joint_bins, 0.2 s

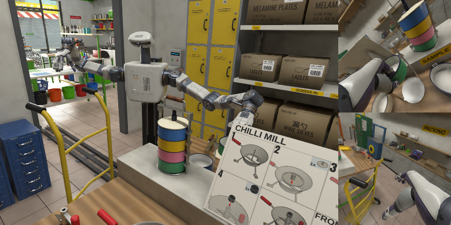R joints 71 106 -31 119 115 -70 31, 385 -384 420, 20 36 -91, 98 -4 20, 96, tips 15 -12 123, 21 106 124, 4 106 125, -13 107 122, -28 104 102. L joints 60 53 -3 43 71 -79 -52, 636 615 201, 25 -10 -96, -90 33 -27, 0, tips 16 -38 124, 21 -52 126, 4 -50 123, -12 -51 122, -27 -60 109. Torso joints 668. Base. Camera 1531 521 638, -92 -21 -34, -23 97 2

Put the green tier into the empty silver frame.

128 128 128 128 128 128 128 255 128 128 128 128 128 128 128 128 128 128 128 128 128 128 128 113 125 134 127 132 137 120 0 128 128 128 128 128 128 128 128 128 128 128 128 128 128 128 128 128 128 128
